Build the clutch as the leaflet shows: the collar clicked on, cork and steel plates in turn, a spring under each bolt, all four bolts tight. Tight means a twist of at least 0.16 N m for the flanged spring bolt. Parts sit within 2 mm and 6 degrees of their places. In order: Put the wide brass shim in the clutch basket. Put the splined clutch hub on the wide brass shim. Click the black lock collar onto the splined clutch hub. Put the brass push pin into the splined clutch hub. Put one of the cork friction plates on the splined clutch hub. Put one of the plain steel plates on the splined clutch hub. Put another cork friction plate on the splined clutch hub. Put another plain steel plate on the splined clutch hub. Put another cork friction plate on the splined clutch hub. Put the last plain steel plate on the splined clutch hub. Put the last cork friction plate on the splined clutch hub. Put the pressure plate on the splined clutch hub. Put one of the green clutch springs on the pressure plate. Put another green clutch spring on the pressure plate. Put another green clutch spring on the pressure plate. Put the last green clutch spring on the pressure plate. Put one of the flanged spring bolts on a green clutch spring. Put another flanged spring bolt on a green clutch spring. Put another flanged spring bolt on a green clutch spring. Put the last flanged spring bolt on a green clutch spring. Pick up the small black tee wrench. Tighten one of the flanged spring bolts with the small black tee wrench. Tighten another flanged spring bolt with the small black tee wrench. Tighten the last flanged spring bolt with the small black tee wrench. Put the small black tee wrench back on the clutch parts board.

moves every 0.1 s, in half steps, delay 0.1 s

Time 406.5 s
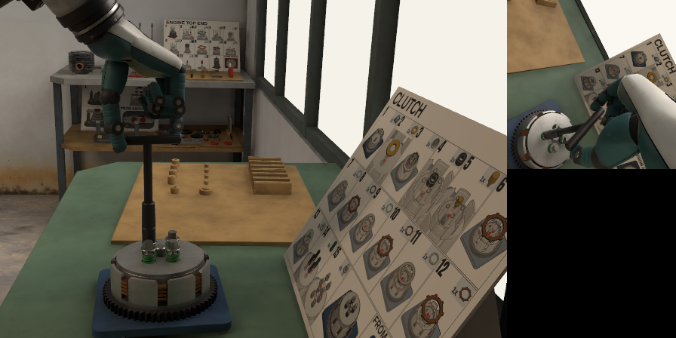C516 R467539423509599491570500572052t521501625i513594625m507544574r490541566l479540559e374521411

R501496498511480512500t496487498i501511498
R501494498513518513500t493499500i502500501
R499496502509548507500t493505501
R498496503505564504500t496504501
R498496503505564504500i500498501
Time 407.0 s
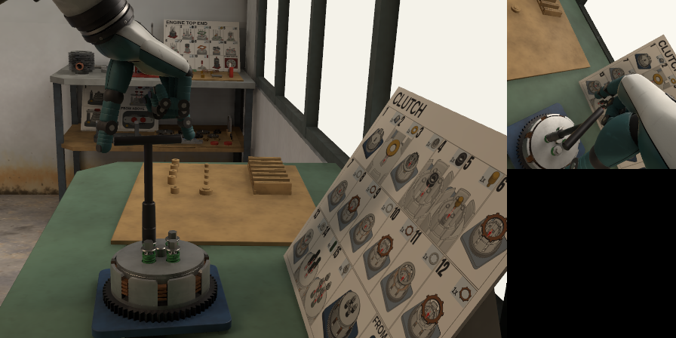C516 R467539423501600499582500558068t516491624i515604624m507544574r490541566l479540559e375521411

R499494502503552502500
R499496502500538500500
R499498502498520499500
hold
hold
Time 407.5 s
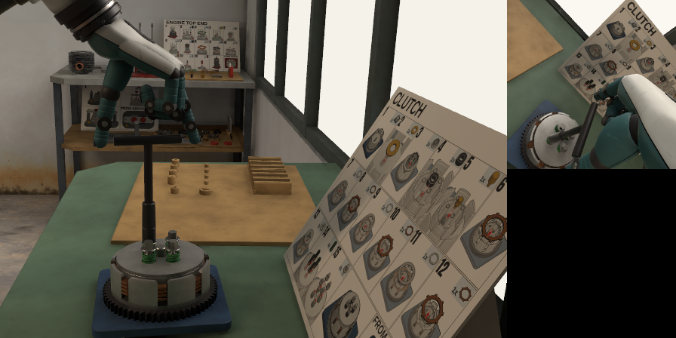C516 R467539423500600500595500532067t515491624i515602625m507544574r490541566l479540559e373524416

R497496500500500500500
hold
hold
Rt500507501i500495501
hold
Ri500495500
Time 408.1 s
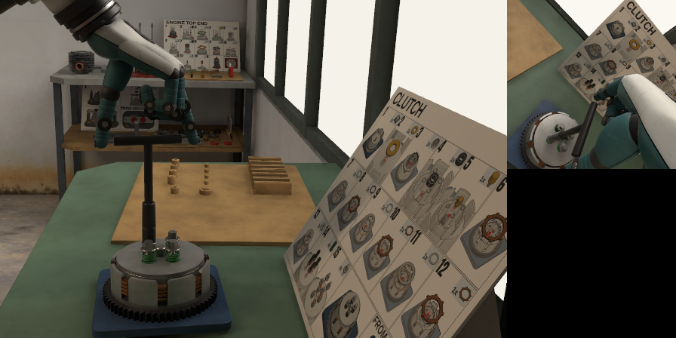C516 R467539423500600500595500532060t515496625i515598626m507544574r490541566l479540559e373524416

Rt500504500i500496500
Rt500503500
Rt500503500i500496500
Rt500503500i500496500
Rt500501500
Rt500504501i500497501
Rt500511501i500491501m500500497r500500497l500500498
Rt501517501i501485501
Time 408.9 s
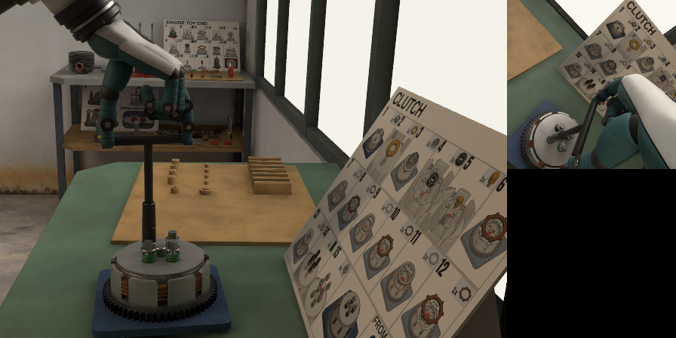C516 R467539423500600500595500532053t515500625i515593626m507544574r490541566l479540559e373524416

Rm500500497l501500497
Rm500500497r500500497
Rt500515500m500500497l501501498
R498488503m500500497r500500497l500500498
R498480503m500500497r500500497l500500498
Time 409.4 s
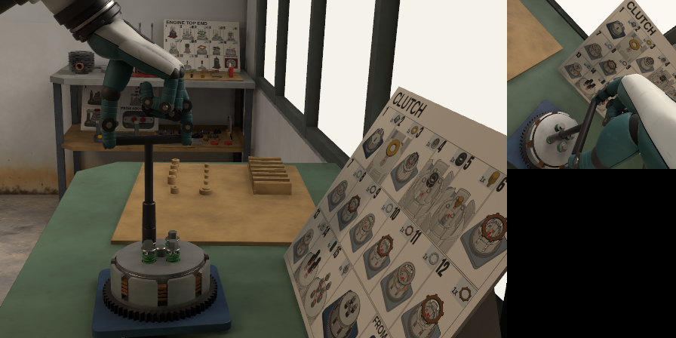C516 R467538423500600500595500532051t515502625i515592626m507544568r490541561l479540555e373524416

R499472502
R499470502m500500497r500501497l500501498
R503474502499498502500
R510482503496496505500m500500497r500501498l500501498
R522492502495492509500
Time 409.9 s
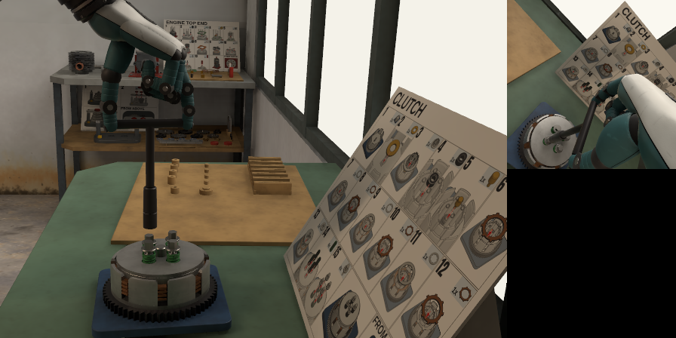C516 R468533423498600499594502533051t515502625i515592626m507544564r490541557l478541552e377522417

R532498502494488513500t501514500m500501498r500501499l500501499
R537500501493484515500
R539500503492484517500
R537498501492486514500
R536498503492486514500
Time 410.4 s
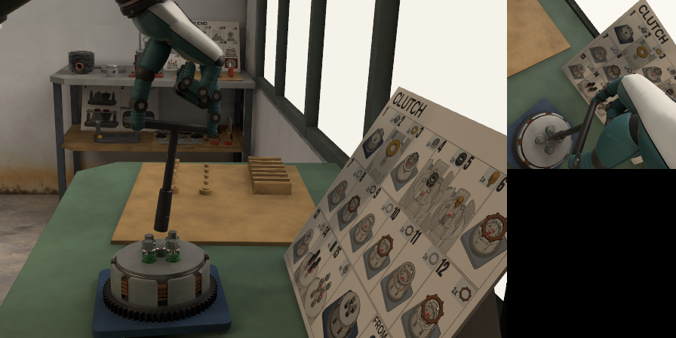C516 R477534423485599492588516544051t515502625i515592626m507545562r490542557l478542551e391512424

R529498502493488512500
R523496503495490509500
R514496501495492506500
R509496502
R503496502499498502500
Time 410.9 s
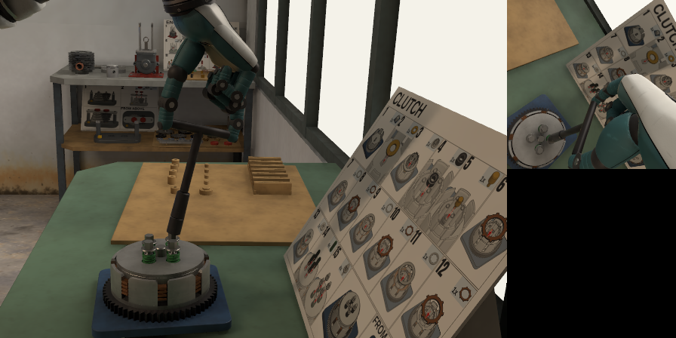C516 R483535422478597487583526550051t515502625i515592626m507545562r490542557l478542551e399502428

hold
hold
hold
hold
hold
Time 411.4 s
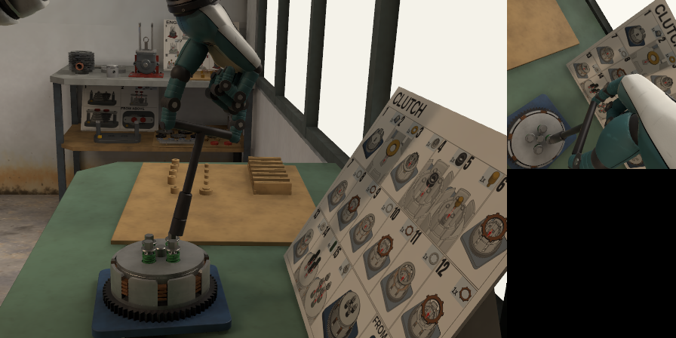C516 R483535423478597487582526551051t515502625i515592626m507545562r490542557l478542551e400501428

R499496502
R497498500500502500500
R498498499500504497500
R497498498500506497500
R498498499501506498500
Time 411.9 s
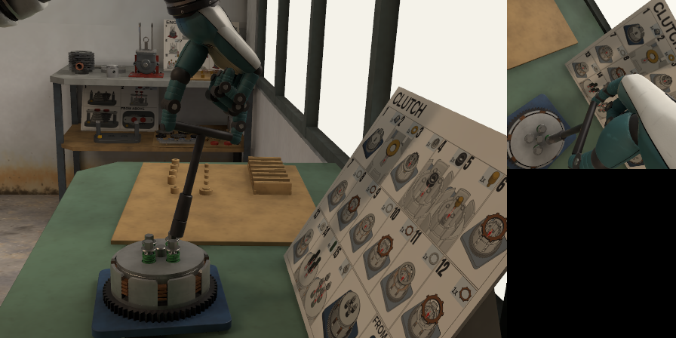C516 R483535422479597487584525549051t515502625i515592626m507545562r490542557l478542551e399502428

R498500499
R497500500500502500500
R497500500
R496500502
R496500502
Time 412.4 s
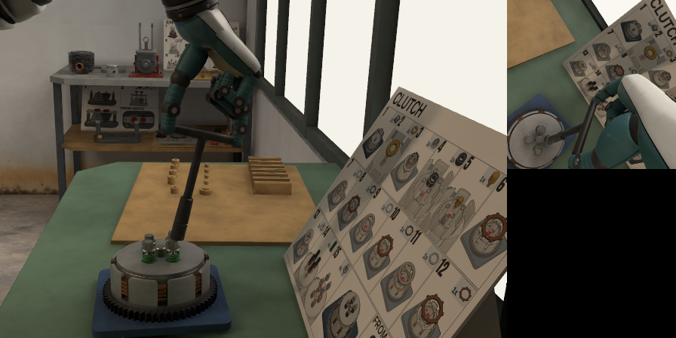C516 R483536422479597488585524547051t515502625i515592626m507545562r490542557l478542551e399503427

R496500502
R498500503
R499502502
hold
R496496502
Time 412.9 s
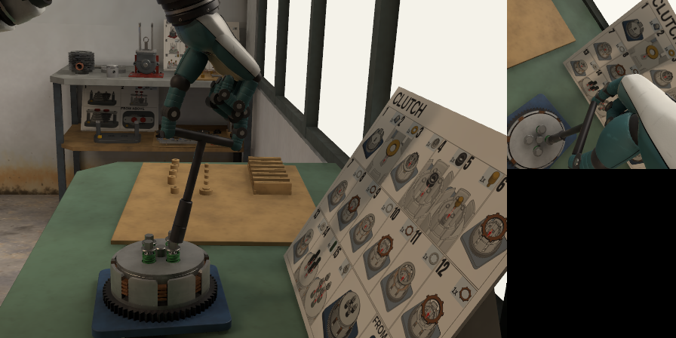C516 R484537422479597488585525547051t515502625i515592626m507545562r490542557l478542551e399503427

hold
Rt502515501r500501499
R499496502
hold
hold
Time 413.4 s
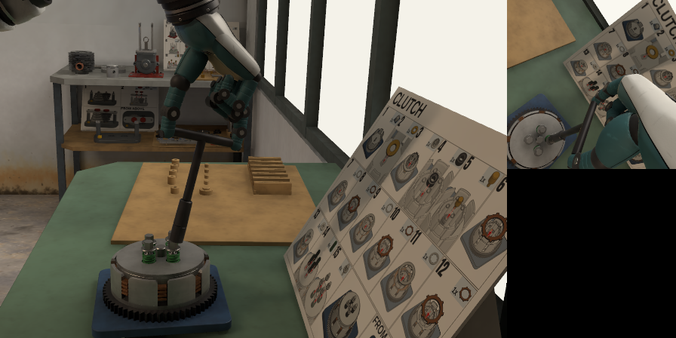C516 R483537422478597488585525547051t516502625i515592626m507545562r490543556l478542551e399503427

R496496502
R494496501
R493496499501502498500
R491496498
R490496497
R490496497t499514500
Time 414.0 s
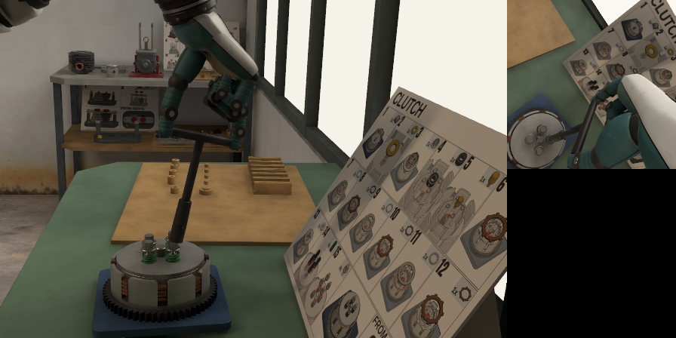C516 R483537421479597489585524546051t516502625i515592626m507545562r490543556l478542551e398504426

R491498498501500498500
R493496499
R491494498502500497500
R490492500502500494500
R488492498503500492500
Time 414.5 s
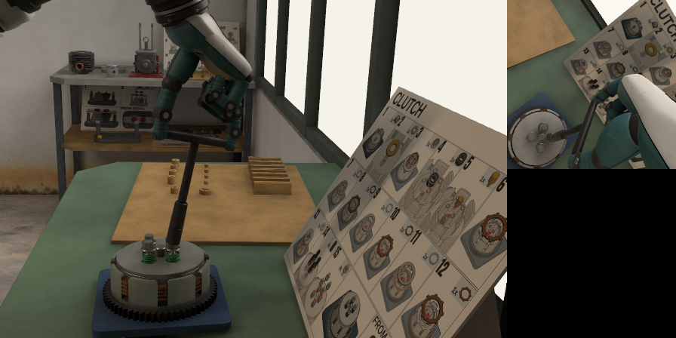C516 R481537420481598490586521547051t515502625i515592626m507545562r490543556l478542551e395507424

R487494497503500492500
R487494494503500492500
R487496494505500491500
R487494494506500492500
R485494493506500492500
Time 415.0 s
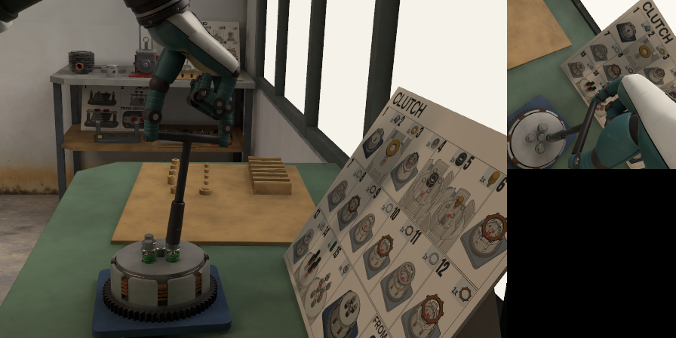C516 R479537419489599494587513547051t515502625i515592626m507545562r490543556l478542551e390512419

R485494496505500491500
R485494496505500491500
R487494497505500491500
R487496497503500492500
R488496498504500495500
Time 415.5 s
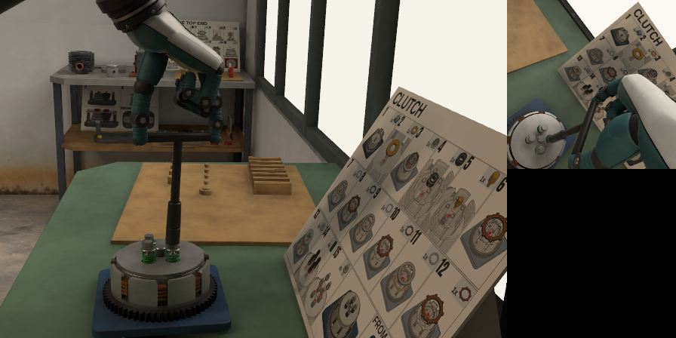C516 R476536418497600498588504548051t515502625i515592626m507545562r490543556l478542551e383515413

R491498498504500495500
R493502499504500495500
R493504499501500496500
R494504501501500496500
R496504502
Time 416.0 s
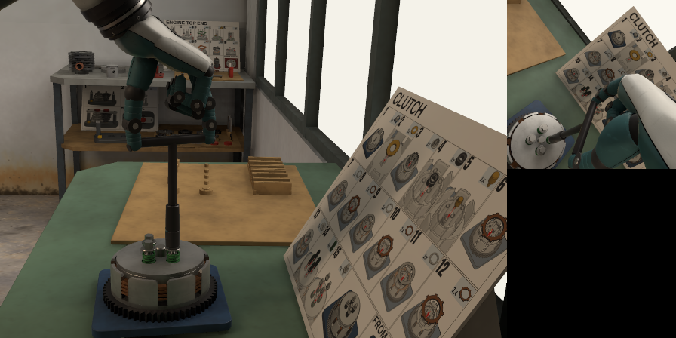C516 R475538417501600501588499548051t515502625i515592626m507545562r490543556l478542551e380517410

R497500500501500498500
Rt502515500
R499496502
hold
hold
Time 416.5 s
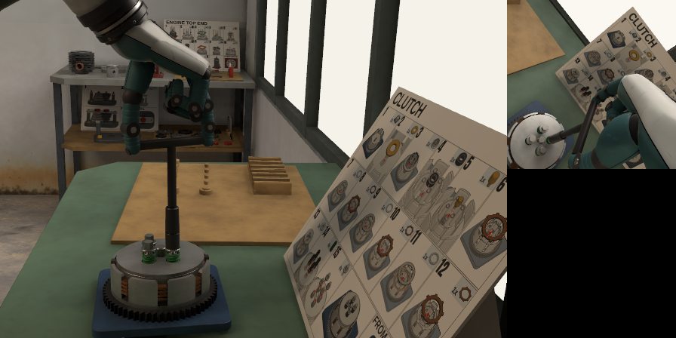C516 R474538417502600501588498548051t516502625i515592626m507545562r490543556l478542551e379517410

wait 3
R498498503500500500500t500513501i500487501
R499498504t500506501i500494501
R499498504497500500500t500499500i500501500
R498498503492496497500t500498500i500503500
R496500505485474493500t500496500i500505500
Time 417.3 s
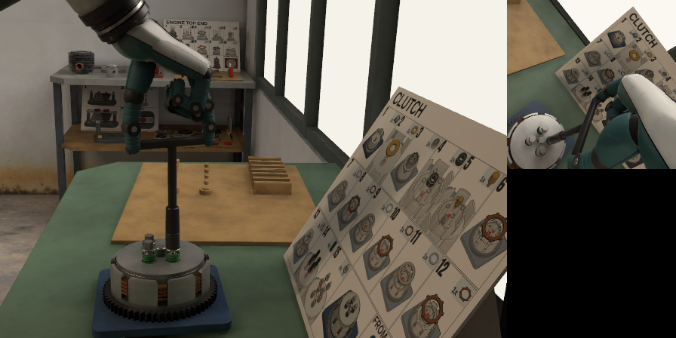C516 R475538417501600500588499548053t516501625i515593626m507545562r490543556l478542551e380518411

R495502506480446489500t500490499i500509499m500499504r500499502l500499501
R495498506483418486500i500507499m500498507r500498506l501498505
R495498503487406484500m500499509r500499505l500499503
R497496500493434489500t499499500r500499503l501498505
R497496500m500501505r500500502l500499504
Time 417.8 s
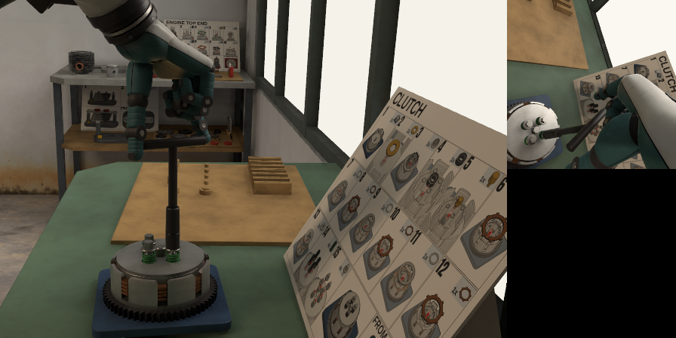C516 R475539418516598491547500588067t516491624i515602625m507543570r490541561l478540555e384513409

R496494502r500500502
Rr500500502
Rr500500502l501500501
Rr500500502l501500501
R499498502500498500500t500506500i500495500r500499503
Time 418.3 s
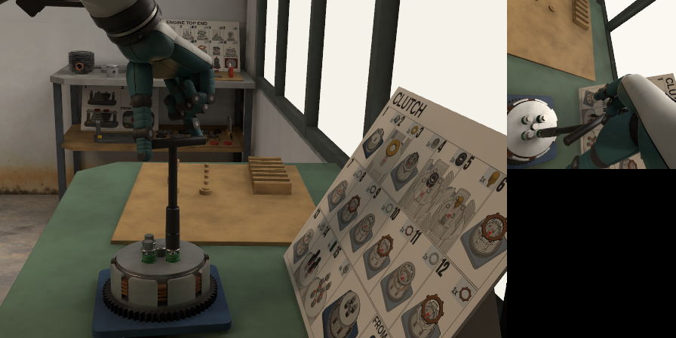C516 R474539418517598492542500591067t515491624i515602625m507544574r490541564l479539559e384513408

R499496502500490500500t500512500i500488500
R497496500500484497500t500512500i500490500
R497496500500486497500t500511500
Rt500512500i500492499
R499496502500502500500t500513500i500489500
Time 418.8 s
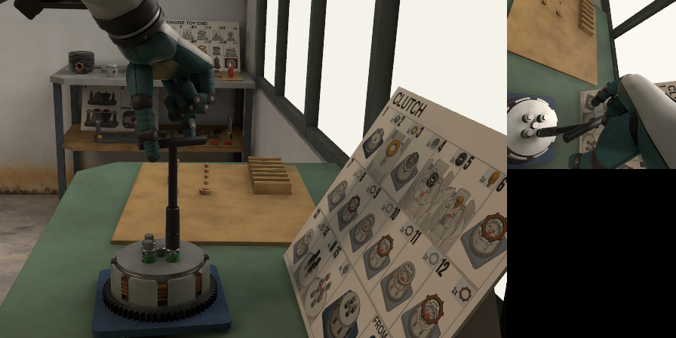C516 R475539418518598494534500594046t515506624i515590625m507544574r490540566l479539559e385511408

R499496502500516503500t500511500i500488500
R499496502504554508500t500503500i500496500
R500496503508590512500i500497500
R500496503511612512500t500501500i500496500
R500496503514620511500
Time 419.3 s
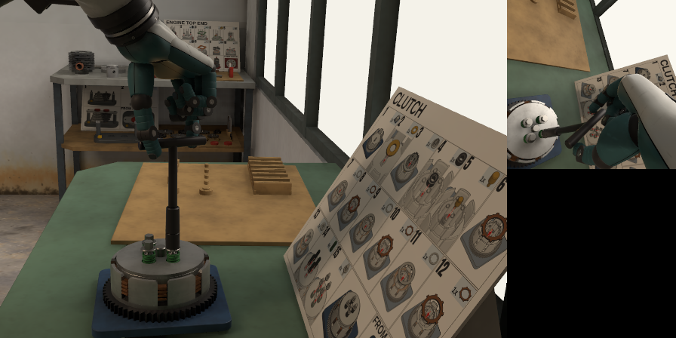C516 R475539417508599492571500570031t515515625i515578625m507544574r490540566l479539559e380517412

R502496501515620507500t502523495i503477495m500500498r500500498l500500498
R500496500518622504500t504541486i505461485m500500497r500500497
R498496499518622499500i505465486m500500497l501500497
R496496499517622495500t502519494i501484494m500500497r500500497
R496496499513620493500t502508499i499493499m500500497r500500497l501501497
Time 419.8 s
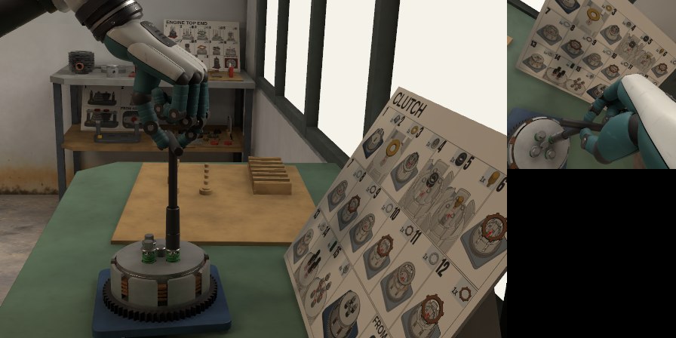C516 R475539417501600505596500471000t515536621i518556621m507544571r490540564l479539557e378523429

R494496501513622490500t502500501i500500501m500500497
R493498502510622487500t502497501i500503501m500500497r500500497l500500498
R493500505507622485500t501495501i499504501m500500497r500500497l500500498
R495500506502620484500t501499501i499501501m500500497l500500498
R495498506500614484500t500499501i499501501r499501499l500501499
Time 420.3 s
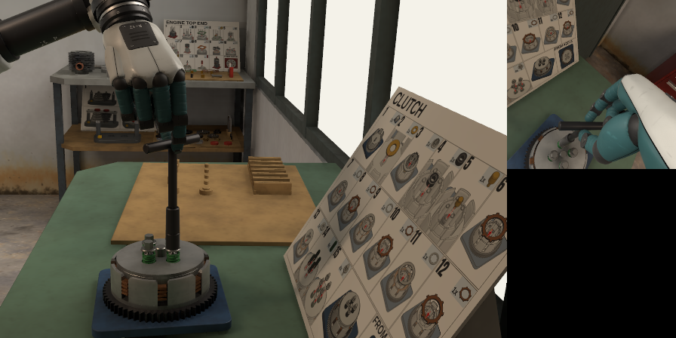C516 R475539417520598505521501402006t515532623i516561623m507544566r491540559l479540554e385518445

R495494506497578488500t500500501m500500501r499502500l500501500
R495494503497534495500m500500503r499501502l500500502
R496496502500508500500t501500500m500500504r500500503l500499503
Rt501500500i500500501m500500504
R497496500500500500500i500501501r500500502l500499502
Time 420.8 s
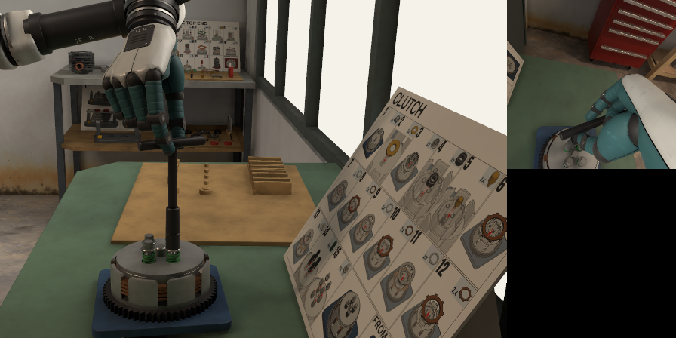C516 R475539418526596493475500403008t515530624i516562624m507544568r490541561l478540555e390513448

R497494500499482502500m500500501
R500490500501442508500t499500500i500499499m500500498r500500499l500500499
R500484497502406514500t500498500i500501499
R500480497498388516500t500489500i500511500m500500501r500500501l501500500
R500480497492382517500t500488500i499513500m500499503l501500502
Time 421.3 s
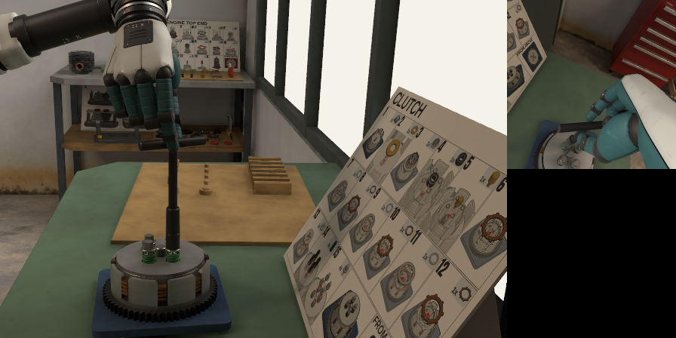C516 R475537417520598505520501402009t515529624i516563624m507544568r490540561l478539555e384520442

R502480501488378516500t500490500i499511500m499500505r500500502l500500503
R503482502486376512500i500505500r500500502l500500502
R502484504483376509500r500500502l500500502
R499488504482376506500i500501501m500500501r500500502
R498490506480374502500m500500501r500500502
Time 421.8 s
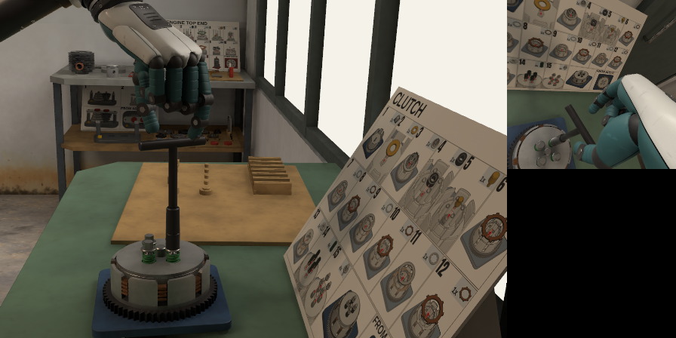C516 R475534417501600503596500472027t515518624i515576625m506544573r490540564l478539559e380521425

R496494505481376498500
R496496505482378493500
R495496503485380490500
R493496502489384488500
R493498499493386487500
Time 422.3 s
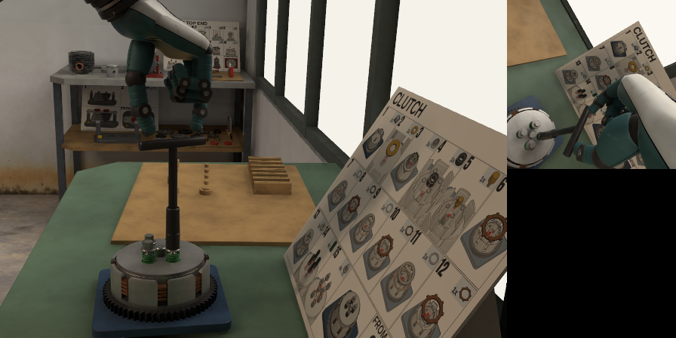C516 R475533417510599490569501572028t515517624i515577626m506544574r490540566l478539559e383514409

R494510498496390486500
R494526498497394485500
R496532499500422487500
R498518503502500501500
R499504504501570511500
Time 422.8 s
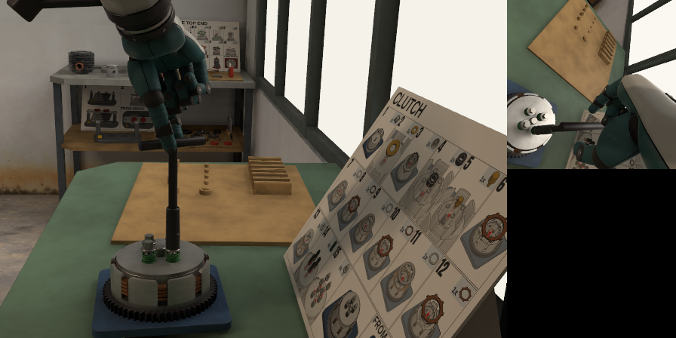C516 R475538417526596502495500600028t515517624i515577626m506544574r490540566l478539559e390506408

R498496506503604515500
R499494504508610516500
R502496504512614514500
R505498504514618511500
R503498502514620508500
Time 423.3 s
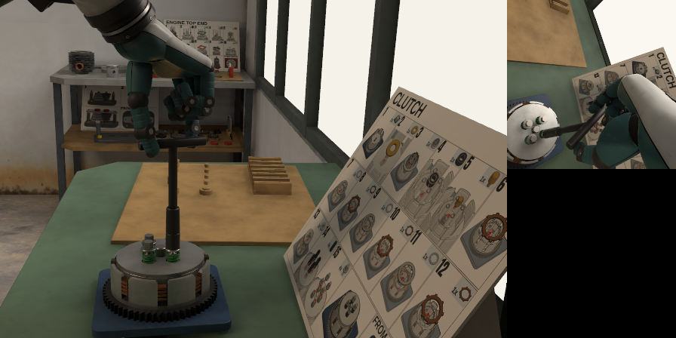C516 R475539417507599492577500564028t515517624i515577626m506544574r490540566l478539559e380518413

R500496500518622507500
R498496499519624502500
R497496498517624498500
R496496499518626494500t500500501
R494496501516624490500
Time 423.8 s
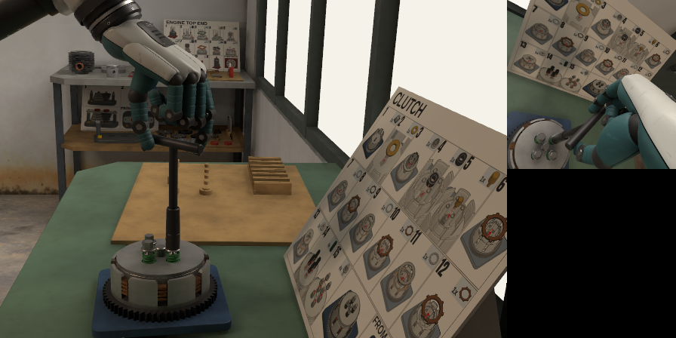C516 R475539417502600506592500461028t515517624i515577626m506544574r490540566l478539559e378523430

R493498502513624487500
R493498505508622486500
R495498506505620484500
R495498506502618484500i500500499
R495494506499582489500t501500499
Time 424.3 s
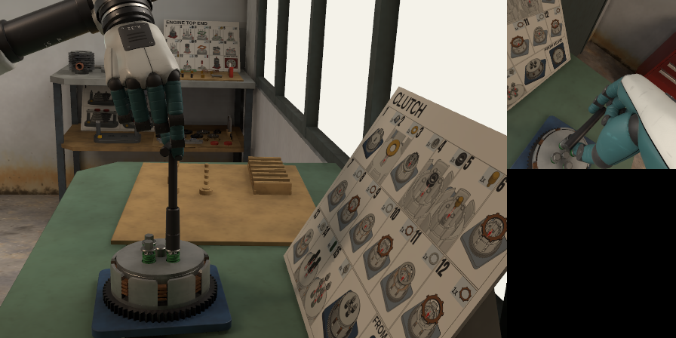C516 R475539417523597503510500400028t515517625i515577626m506544574r490540566l478539559e386517446

R497488500499498502500
R500486497499424514500
R498482496496390518500i500500501
R498478499492382517500
R502480501489380514500
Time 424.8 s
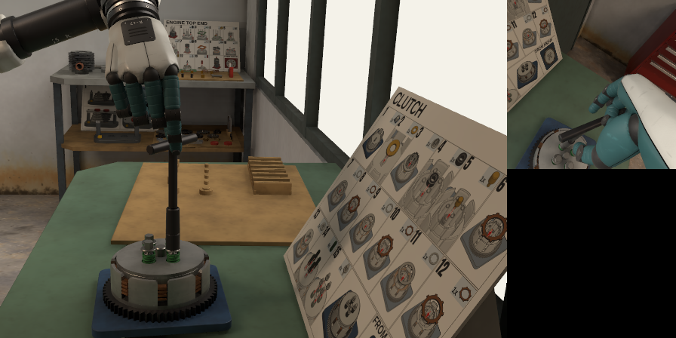C516 R474536417516598507540500408028t515517624i515577625m506544574r490540566l478539559e382521440

R505480504486376514500
R503484505484374510500
R501488506482376506500
R496492505480374502500
R496494505481376498500
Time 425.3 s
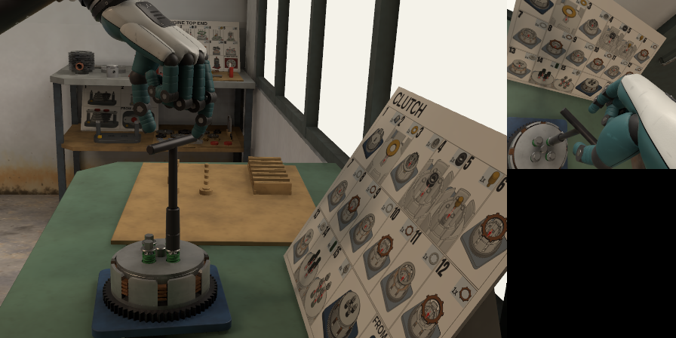C516 R475534417500600500600500494028t515517624i515577626m506544574r490540566l478539559e380521421

R496494505483378492500
R495496503485380490500
R493498502489384488500
R493498502491384485500
R493508499494390485500
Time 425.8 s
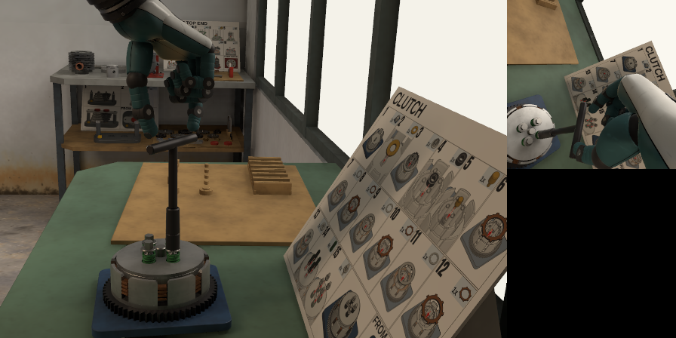C516 R475533417514599491553500585028t515517624i515577626m506544574r490540566l478539559e385512408

R494524498498396486500
R494532498500422490500
R498520503501498498500
R499506504501568511500
R499496504505606517500
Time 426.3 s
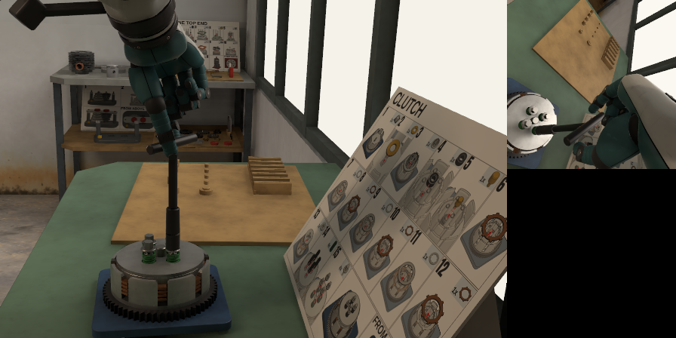C516 R475539417524597498508500600028t515517624i515577626m506544574r490540566l478539559e387509408

R501492506508612516500
R502496504510616513500
R503496502511618512500t500500501
R502496501515620510500
R502496501518622507500
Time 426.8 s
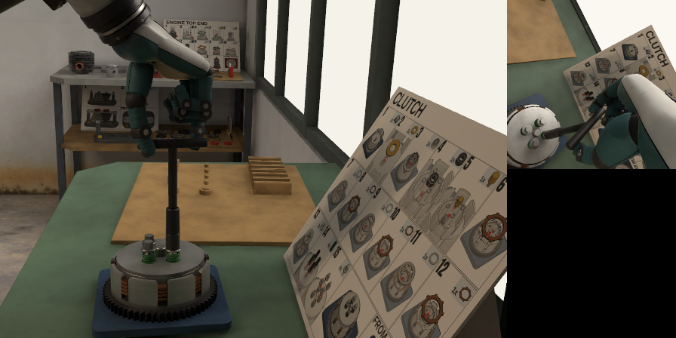C516 R475539417504600493588500547029t515516624i515577626m506544574r490540566l478539559e379520416

R498498499519626502500t500501500
R498496499518626497500
R496496499516624492500
R494498501515626491500t500501499
R493498502512624489500
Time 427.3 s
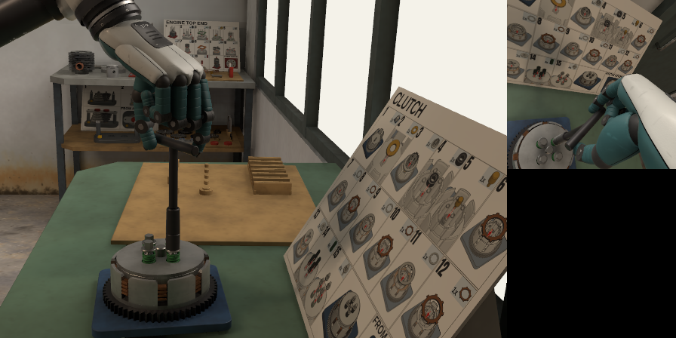C516 R475539417506599508581500442028t515517625i515577626m506544574r490540566l478539559e379523434

R493498505508622486500
R493496505505620484500i500500499
R495496506501616483500
R496494505499582489500
R498488503499498502500
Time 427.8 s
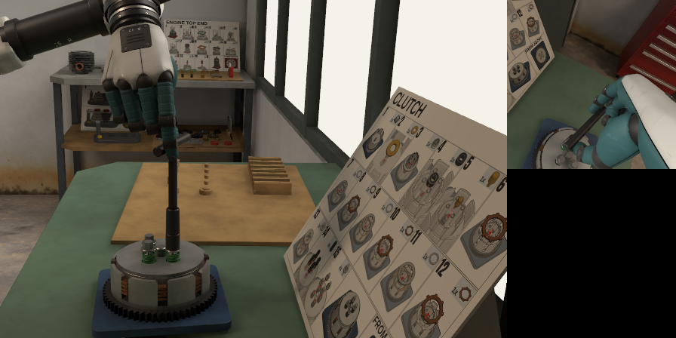C516 R475539417525597498491500400028t515517624i515577625m506544574r490540566l478539559e388515447

R498484499500424513500
R498480496496390518500
R500478497492382517500
R502480501489378514500
R505482504486378512500
